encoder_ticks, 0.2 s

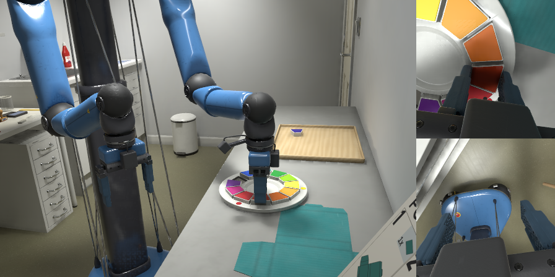R joints -12 4 110 0 -113 12, 438 -142 87, 0 0 -100, 0 -100 0, 94. L joints -7 22 76 0 -97 53, 565 155 37, 0 0 -100, 72 -70 0, 40. Torso joints 735. Camera 1193 -393 474, -80 51 -32, 55 83 -6
1916,2088,3296,2048,760,2181,94,1968,2295,2908,2049,943,2650,40,735

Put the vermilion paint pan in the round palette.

1916,2088,3296,2048,760,2181,94,1968,2295,2902,2049,950,2650,34,735
